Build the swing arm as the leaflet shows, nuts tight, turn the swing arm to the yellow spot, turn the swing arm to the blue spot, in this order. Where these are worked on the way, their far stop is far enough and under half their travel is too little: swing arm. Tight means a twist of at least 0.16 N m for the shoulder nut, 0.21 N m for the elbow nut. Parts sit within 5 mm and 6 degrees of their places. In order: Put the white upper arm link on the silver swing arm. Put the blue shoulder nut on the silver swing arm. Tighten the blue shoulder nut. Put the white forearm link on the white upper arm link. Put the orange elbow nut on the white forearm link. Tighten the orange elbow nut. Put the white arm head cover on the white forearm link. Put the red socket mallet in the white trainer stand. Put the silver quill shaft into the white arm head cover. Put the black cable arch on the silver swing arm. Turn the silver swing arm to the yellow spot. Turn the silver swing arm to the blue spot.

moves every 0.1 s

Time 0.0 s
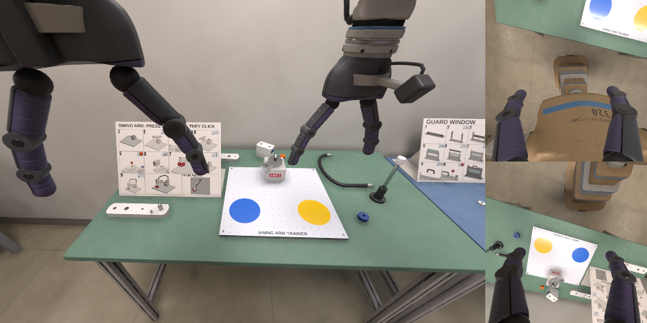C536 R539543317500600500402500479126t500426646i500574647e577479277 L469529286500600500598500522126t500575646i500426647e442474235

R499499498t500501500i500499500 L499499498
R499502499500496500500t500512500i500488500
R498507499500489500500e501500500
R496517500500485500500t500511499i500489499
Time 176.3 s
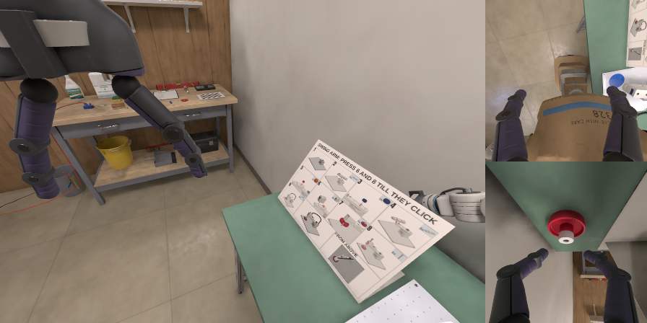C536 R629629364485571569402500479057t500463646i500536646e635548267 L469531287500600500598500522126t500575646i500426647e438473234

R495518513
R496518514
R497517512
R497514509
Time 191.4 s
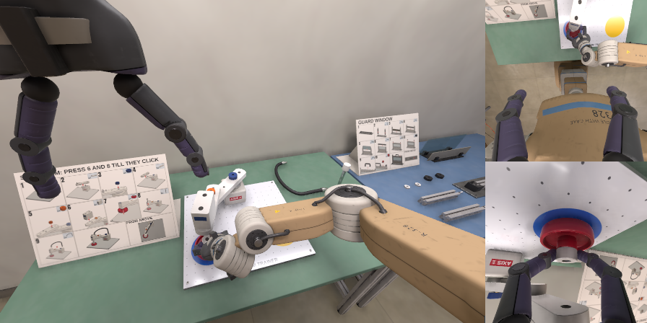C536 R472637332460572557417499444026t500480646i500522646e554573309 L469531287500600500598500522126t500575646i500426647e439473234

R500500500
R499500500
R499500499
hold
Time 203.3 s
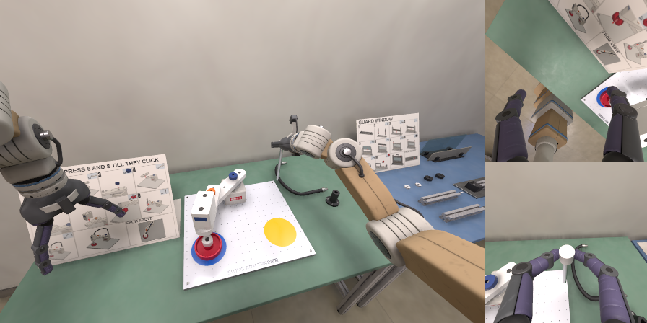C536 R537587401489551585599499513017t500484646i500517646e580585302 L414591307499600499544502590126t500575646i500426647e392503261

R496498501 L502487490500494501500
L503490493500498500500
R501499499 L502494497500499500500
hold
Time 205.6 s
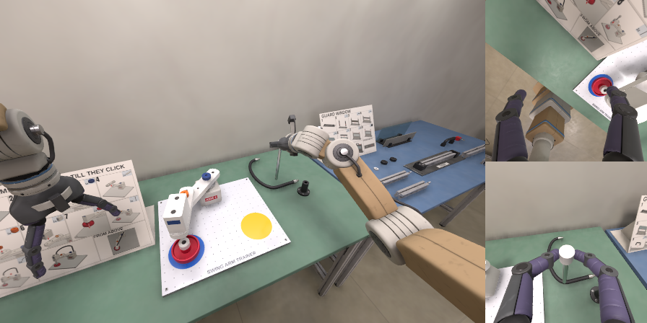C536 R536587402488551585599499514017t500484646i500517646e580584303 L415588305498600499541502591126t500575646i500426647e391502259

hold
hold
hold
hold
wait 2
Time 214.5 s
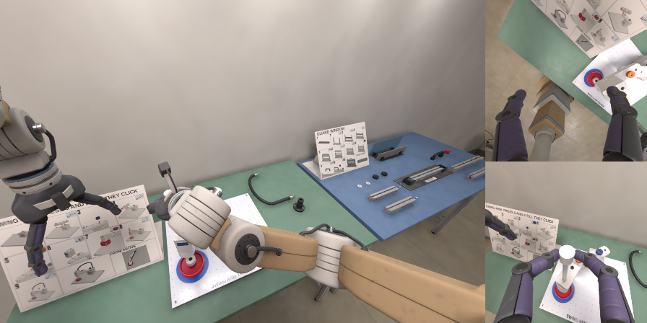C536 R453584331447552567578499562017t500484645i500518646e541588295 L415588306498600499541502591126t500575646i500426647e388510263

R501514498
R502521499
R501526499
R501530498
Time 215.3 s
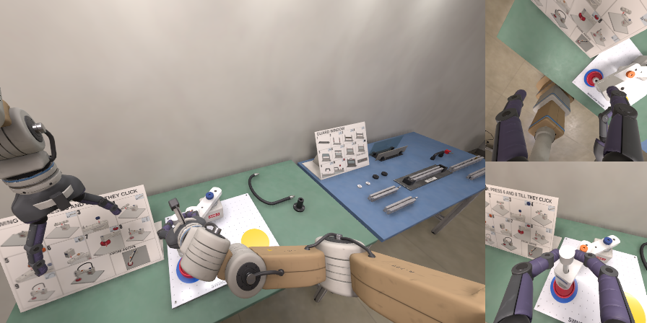C536 R453610330448552567579499562017t500484645i500518646e548593293 L415588306498600499541502591126t500575646i500426647e388510263

R502523498
R502515499
R502510499
R502505499
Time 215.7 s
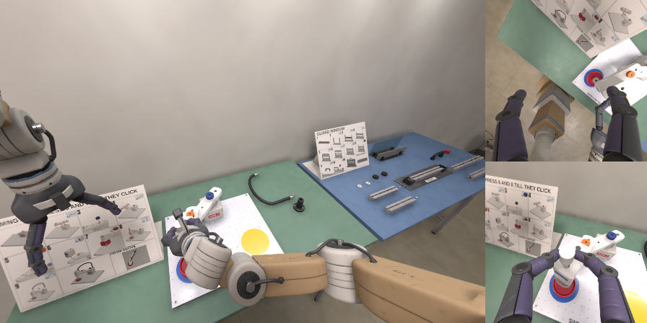C536 R453616330447552567578499562017t500484645i500518646e550596292 L415588306498600499541502591126t500575646i500426647e387510263

hold
hold
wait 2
R502500499
R502501500
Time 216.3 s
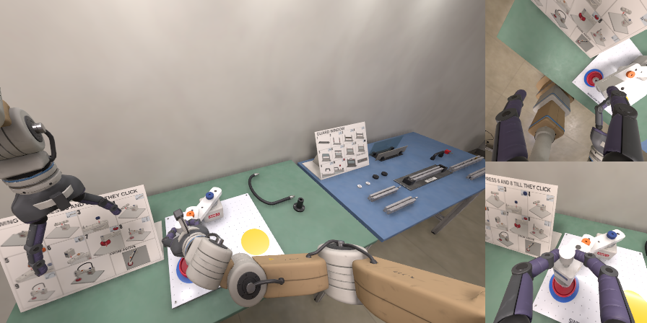C536 R453617331447552567578499562017t500484645i500518646e550596291 L415588306498600499541502591126t500575646i500426647e388510263

R502501500
R503501500
R503501499
R502501499
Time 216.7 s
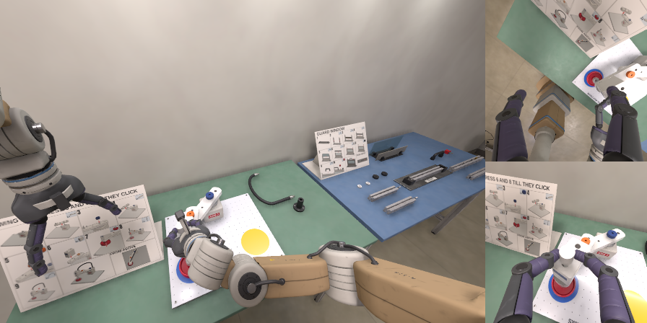C536 R454618331447552567578499562017t500484645i500518646e551596291 L415588306498600499541502591126t500575646i500426647e388510263

R501502499
R501502499
R501501498
R501502498
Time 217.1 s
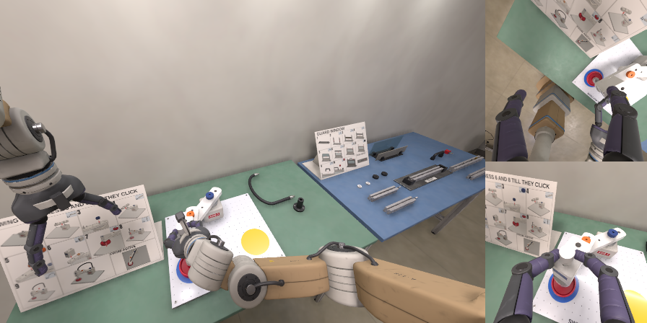C536 R454620331447552567578499562017t500484645i500518646e551597291 L415588306498600499541502591126t500575646i500426647e388510263

R501503498
R502504498
R502505499
R502504500
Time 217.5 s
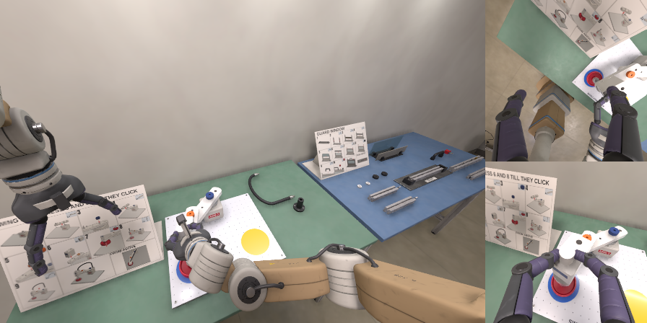C536 R454622331447552567578499562017t500484645i500518646e551597290 L415588306498600499541502591126t500575646i500426647e388510263

R501502499
R501501499
R501502499
R502503499
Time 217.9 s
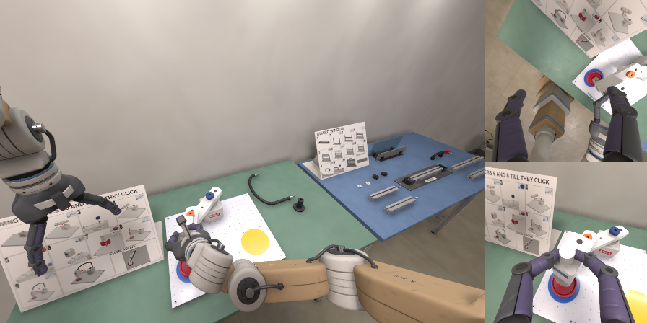C536 R453623331447552567578500562016t500485645i500518646e551598290 L415588306498600499541502591126t500575646i500426647e388510263

R502504499
R502498499
R502498499
hold
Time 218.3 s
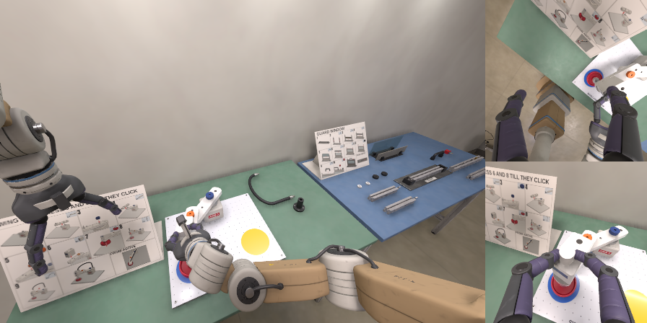C536 R453623331447552567578499562016t500485645i500518646e551598290 L415588306498600499541502591126t500575646i500426647e388510263

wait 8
Rt500516493i500475489
hold
hold
hold
Rt500508497i500487495 L497503500500497500500t500488500i500512500e500500500
R502499499t500501500i500499500 L492508501501495500500e499499498
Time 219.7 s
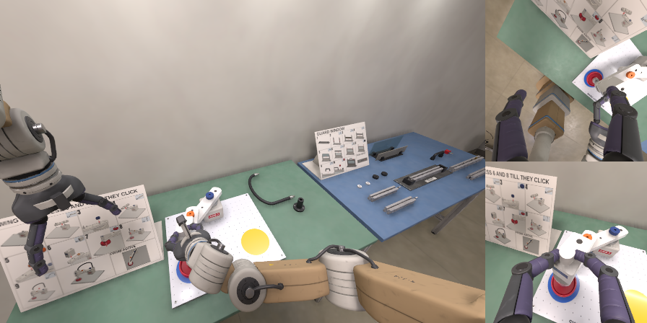C536 R453623331447552567578499562017t500484645i500518646e551598290 L414589307498600499540502592126t500572646i500428647e387510263

Rt500498500i500502500 L487514503501494500500t500489500i500511500e498499498
R502498498t500496500i500504500 L481519504501494500500t500493499i500510499e497502499
R505493495t500489500i500510500 L476525505501495500500t500494500i500511500
R508485491t500485500i500513500 L473530505501495500500t500494500i500511500
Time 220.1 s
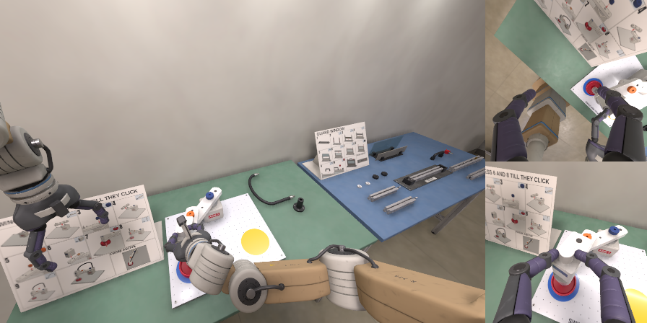C536 R454622330447552567578499562027t500479646i500522646e551598290 L406598309498600499532501595098t500559646i500444647e385512262

R511474487t500489500i500509500 L473531504501495500500t500494500i500512500
R514467483t500495500 L475529504501495500500t500493500i500512496
R521462484500503499500 L480525503501496500500t500493500i500512492
R530462489500505497500 L484521501501497500500t500492500i500513485
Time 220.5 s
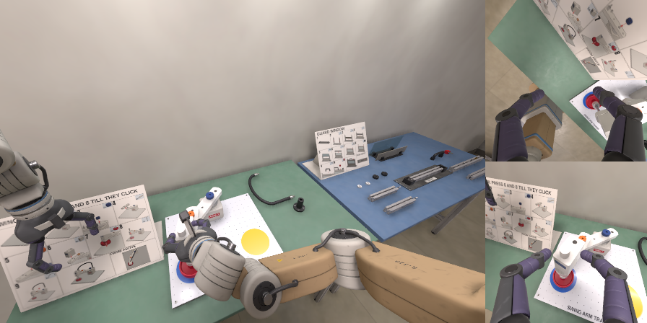C536 R461609324448552568579499561046t500468646i500531647e553590299 L395611311499600499525501597075t500551646i500459643e381520263

R538471503499507495500 L488515499501498500500t500492497i500511487
R545481516499510494500 L491511499501498500500t500492494i500510491
R549488523499511494500 L496505498t500492491i500503497e497510501
R551492527499510494500e532499503 L499500499t500489488i500503499
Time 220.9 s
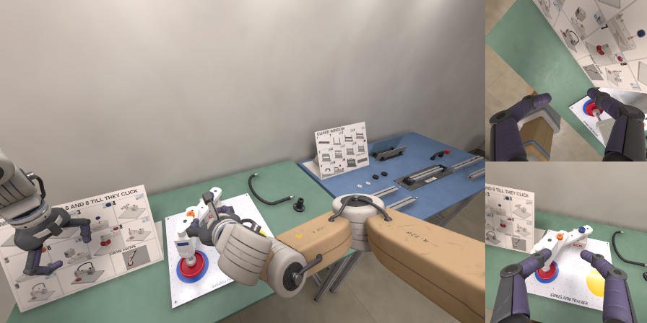C536 R479601330461557572586494551046t500468646i500531647e562578308 L390616311500600500522500597053t500540641i500471631e379524262

R551494528499509494500 Lt500489489
R550495528500509494500 Lt500491493
R548495527500508495500 Lt500495502i500508498
R547496524500507496500 Lt500506505i500501500
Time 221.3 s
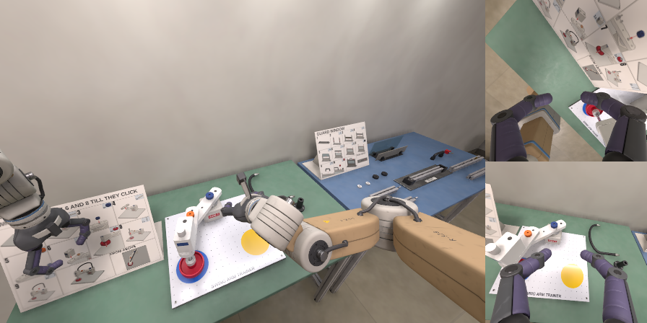C536 R500599342474560575590487541046t500468646i500531647e576580306 L390616311500600500522500597039t500529631i500473630e378525262

R548496521500507496500 Lt500501499
R549496520500507496500
R549495518500506497500 Lt500496496
R547495516500505497500
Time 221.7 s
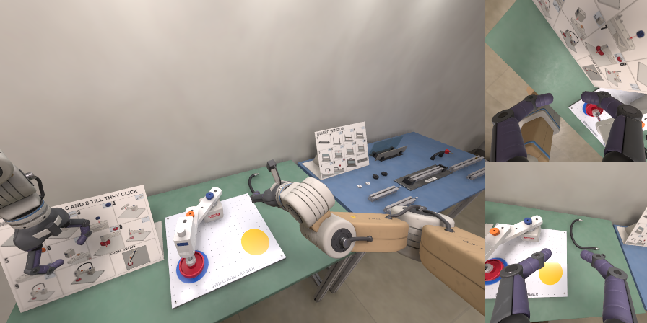C536 R518598350483562577593483534046t500468646i500531647e589582301 L390616311500600500522500597040t500530631i500474630e378525262

R540494512e518504490 Lt500498499
R533494508501502498500
R525494506501502498500 Lt500499500
R518495504500502499500
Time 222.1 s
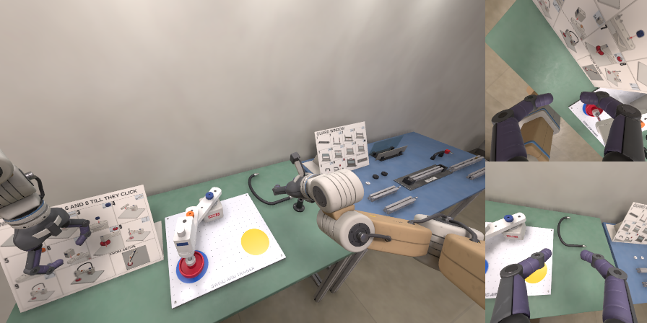C536 R535596356488562577593480530046t500468646i500531647e596583297 L390616311499600500522500597038t500528630i500474630e378525262

R510497501
hold
R500499499501501500500
R500498499
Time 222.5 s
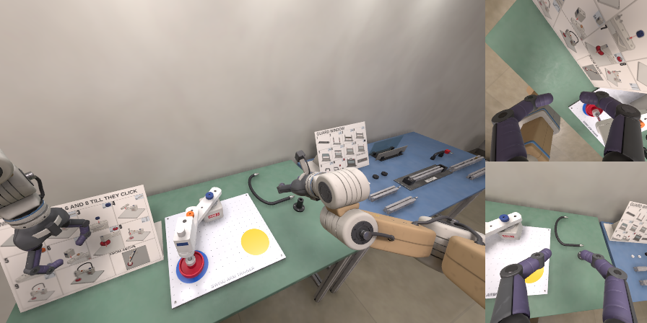C536 R538595356489563577594480529046t500468646i500531647e597584297 L390616311499600500522500597038t500528630i500474630e378525262

hold
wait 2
R499499498
R498499497
hold
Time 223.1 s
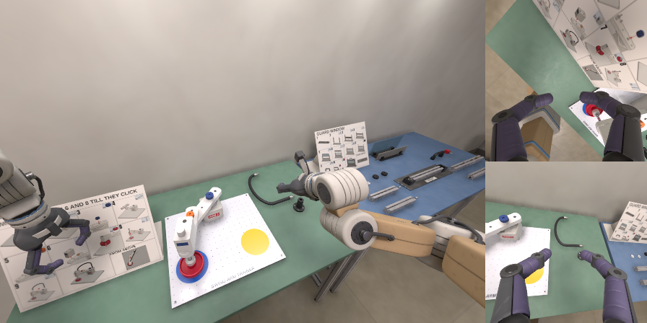C536 R538595356489562578594480529046t500468646i500531647e598583297 L390616311499600500522500597038t500528630i500474630e378525262

hold
hold
B501500498
B502500492
L501499499 B505500482
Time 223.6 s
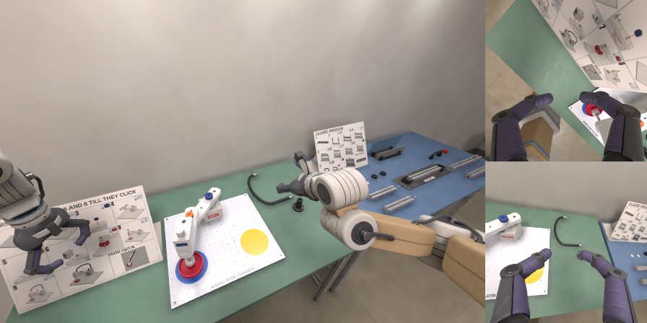C536 R537595356489562578594480529046t500468646i500531647e598583297 L390616311499600500522500597038t500528630i500474630e378525262

B508501472
B510501463
B512501455
B515501448
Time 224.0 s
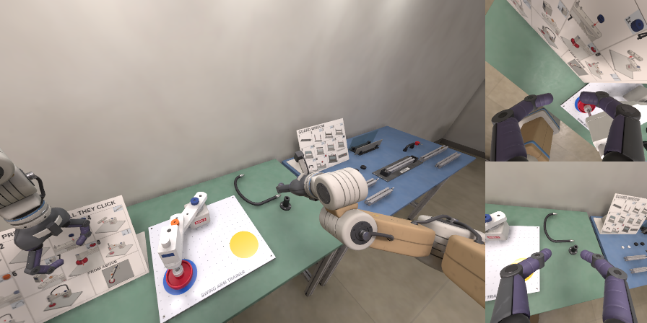C536 R537595356489562578594480529046t500468646i500531647e599583296 L390616311500600500522500597038t500528630i500474630e379525265

B517501440
B518500434
R501499499 B520500429
B522501423
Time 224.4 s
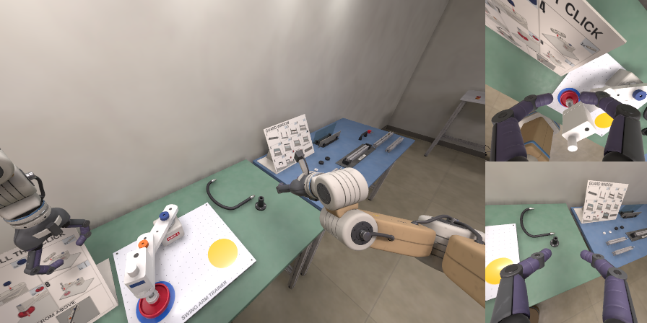C536 R537595356489562578594480529046t500468646i500531647e598583297 L390616311500600500522500597038t500528630i500474630e379525262

B522501421
B523500419
B523500419
B523501419
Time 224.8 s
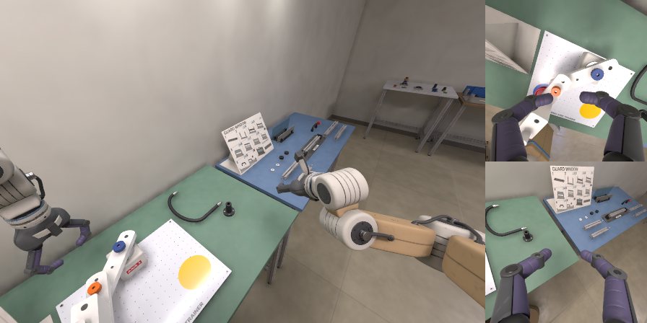C536 R538595356489562578594480529046t500468646i500531647e598583297 L390616311500600500522500597038t500528630i500474630e379525262

B523501419
B521500423
B520500426
B519501431
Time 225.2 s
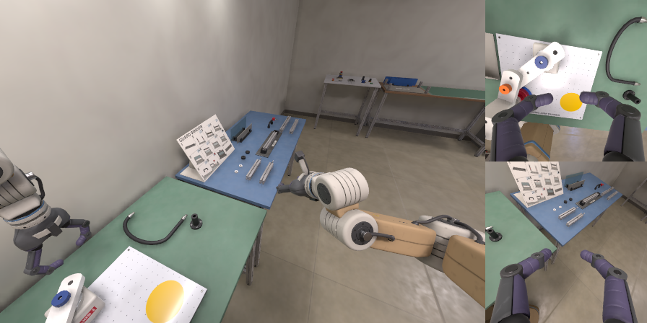C536 R538595356489562578594480529046t500468646i500531647e598583296 L390616311499600500522500597038t500528630i500474630e379525261

B518501437
B516501445
B514501451
B511500459
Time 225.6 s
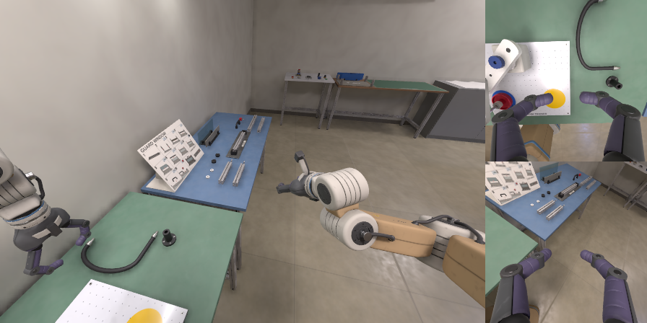C536 R537595356489562578594480529046t500468646i500531647e599583295 L390616311499600500522500597038t500528630i500474630e379525264

B509500469
B507500478
B504500487
hold
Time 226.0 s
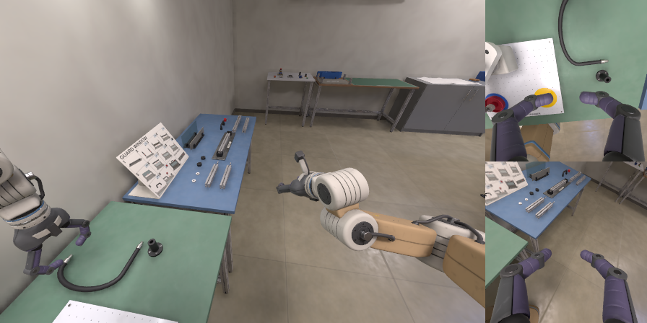C536 R537595356489562578594480529046t500468646i500531647e598583296 L390616311499600500522500597038t500528630i500474630e378525261

hold
B500500500
R500503498e494515495 L501503499e501510503
R500511499e492532488 L501511500e498524503
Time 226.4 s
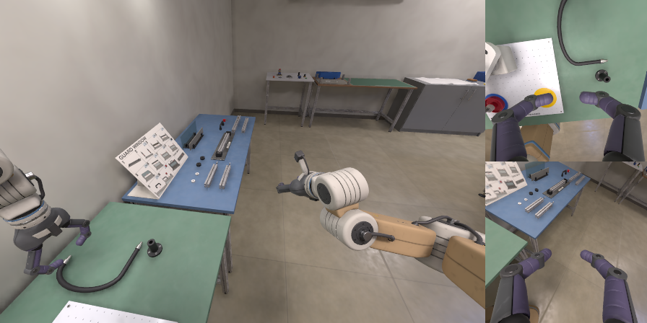C536 R537595356489562578594480529046t500468646i500531647e597585296 L390616311499600500523500597038t500528630i500474630e378526262

R500518499e491541485 L500518499e497534502
R500522498e491542484 L500522498e497537502
R501522498e491540485 L501523498e498537503
R501520498e490537488 L501520498e499535503
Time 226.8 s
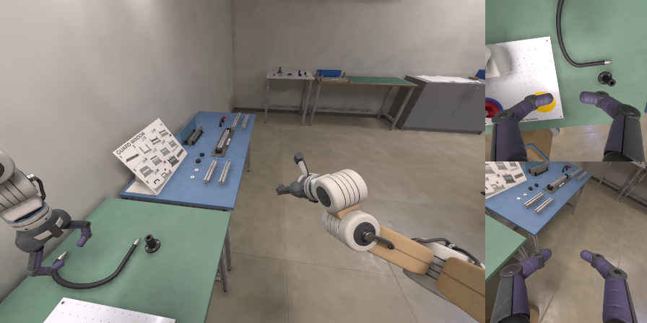C536 R537596356489563577594480529046t500468646i500531647e594595289 L390618311500600500522500597038t500528630i500474630e376534261

R500512499e489531493 L501512499e500529502
Re490519495
hold
hold
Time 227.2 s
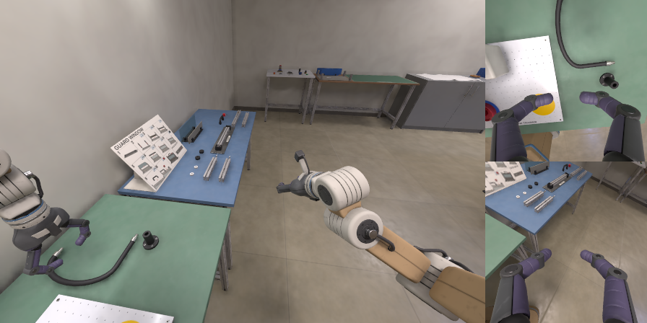C536 R537595356489562578594480529046t500468646i500531647e591597287 L390616311500600500522500597038t500528630i500474630e376535261

hold
R501500499
L499501499
L495506498500499500500
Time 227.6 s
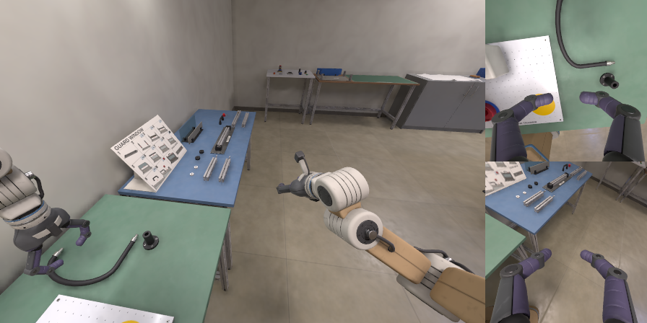C536 R538595356489562578594480529046t500468646i500531647e592597286 L390617311499600500522500597038t500528630i500474630e376535261

L490512498500498500500e501501501
L484519499500497500500
L479525501501496500500
L475531501501494500500
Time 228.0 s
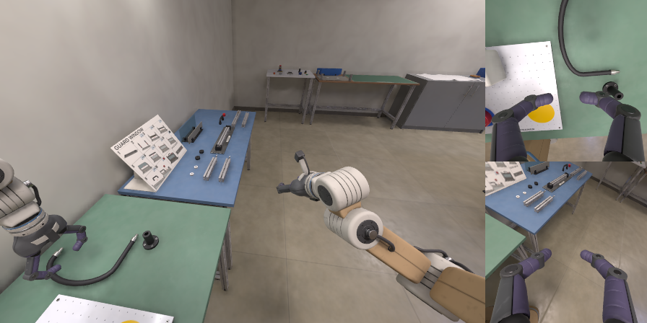C536 R538595356489562578594480529046t500468646i500531647e591597287 L383625311500600500518500598038t500528630i500473630e375538261

L472535500501492500500
L473534499501492500500
L475531499501493501500
L479527499501495501500
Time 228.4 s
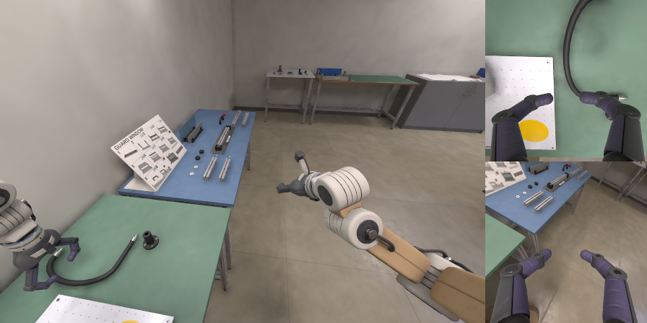C536 R538595356489562578594480529046t500468646i500531647e592597287 L372640312500600500507500600038t500528630i500473630e376546262

L484523499501496501500
L491517499501497501500
L497511499501498500500
hold
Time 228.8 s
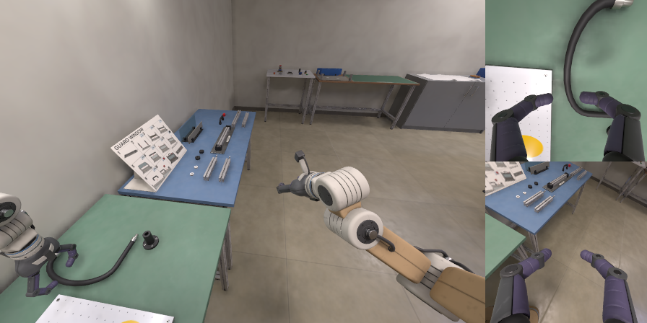C536 R538595356489562578594480529046t500468646i500531647e592597286 L367648312500600501503499600038t500528630i500473630e378552264

hold
L501498499
hold
L501501499
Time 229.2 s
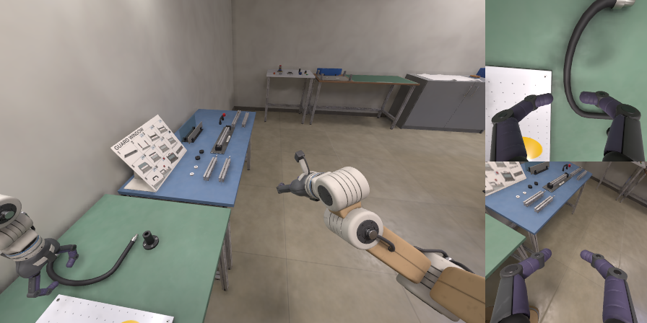C536 R538595356489562578594480529046t500468646i500531647e592597287 L366649312500600501502499600038t500528630i500473630e378552264

L500509499
L499517499500501501500
L499523499
L499523499501501500500
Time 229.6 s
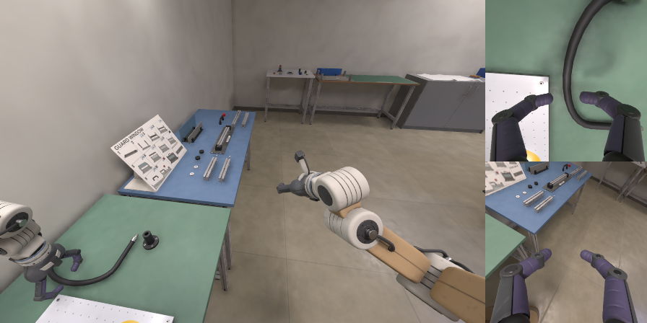C536 R538595356489562578594480529046t500468646i500531647e592597286 L366657312500600500503500600038t500528630i500473630e382558266

L500520500501501500500
L500515500
L502511500
L502508499
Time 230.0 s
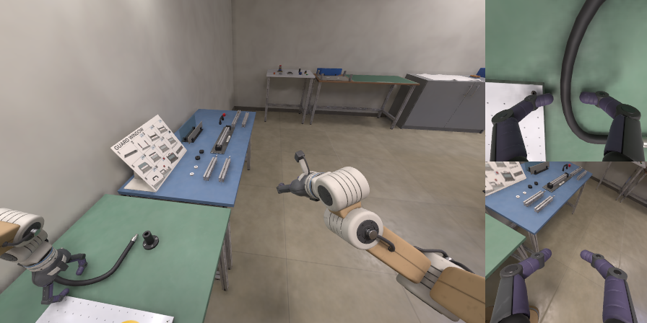C536 R538595356489562578594480529046t500468646i500531647e592597287 L365664313500600501504499600037t500528630i500474629e388565269

L502505498i500499501
L502505497
L502505497
Li500497504
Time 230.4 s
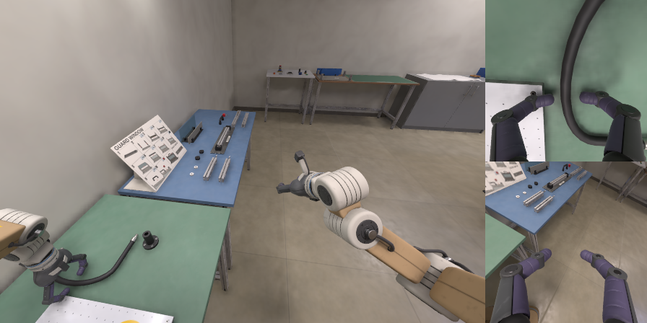C536 R537595356489562578594480529046t500468646i500531647e591597287 L365664313499600500504500600036t500528630i500476627e389566270

Li500496505
hold
Li500495506
Li500494506
Lt500494500i500501504
L502506497i500503503
L502507497i500503502
